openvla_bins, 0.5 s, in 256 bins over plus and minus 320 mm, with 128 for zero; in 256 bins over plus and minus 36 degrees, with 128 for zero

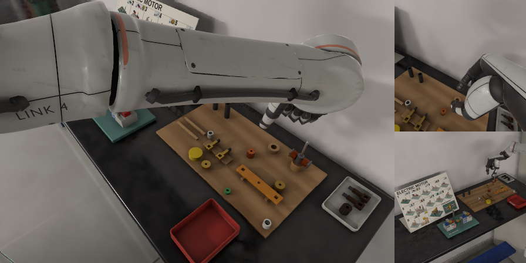R 180 -35 634, -24 49 84, 67 -54 51, 15, tips 21 40 176, 22 93 178, 9 62 105, -14 57 94, -31 55 85. Base. Camera 606, -1 -69 -73

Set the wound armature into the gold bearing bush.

164 149 130 137 136 150 29 128 128 128 128 128 128 128 128 128 128 128 128 128 128 128 128 128 128
